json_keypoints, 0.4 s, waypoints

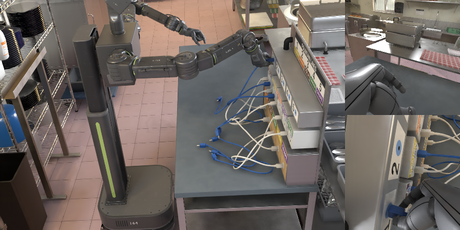R 751 -83 312, 64 67 -37, 0 -48 -88, 4, tips 12 29 104, 13 53 106, 5 38 52, -9 36 47, -18 35 43. L 451 349 231, 46 -55 -69, -77 -64 0, 17, tips 13 -19 104, 13 -60 105, 6 -37 62, -8 -33 56, -18 -33 50. Base. Camera 409 -1797 1178, -7 83 -55, 100 2 -9
{"right": {"points": [673.6, -163.8, 356.3, 750.6, -77.3, 322.7, 750.7, -88.6, 302.0], "thumb": [12.2, 29.1, 104.3], "index": [12.5, 53.0, 106.4], "middle": [5.4, 37.5, 52.3], "ring": [-8.5, 35.6, 47.3], "little": [-18.2, 34.9, 42.8]}, "left": {"points": [395.6, 415.8, 314.2, 437.0, 337.5, 231.1, 465.3, 361.2, 231.1], "thumb": [12.8, -18.7, 104.4], "index": [12.5, -59.7, 105.4], "middle": [5.5, -36.7, 62.5], "ring": [-8.2, -33.4, 55.7], "little": [-18.1, -33.0, 49.9]}, "base": [0.0, 0.0, 0.000]}

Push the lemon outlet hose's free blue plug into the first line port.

{"right": {"points": [670.7, -164.6, 354.4, 747.7, -77.0, 322.8, 747.7, -90.2, 298.5], "thumb": [12.4, 26.1, 103.7], "index": [12.2, 56.2, 105.6], "middle": [5.3, 37.7, 53.2], "ring": [-8.6, 35.8, 47.0], "little": [-17.8, 35.0, 43.3]}, "left": {"points": [395.1, 416.0, 314.3, 436.7, 337.9, 231.3, 464.6, 361.3, 231.3], "thumb": [12.5, -19.5, 104.4], "index": [12.1, -59.8, 105.2], "middle": [5.7, -35.8, 61.8], "ring": [-8.2, -33.4, 55.8], "little": [-17.5, -32.7, 50.0]}, "base": [0.0, 0.2, 0.000]}
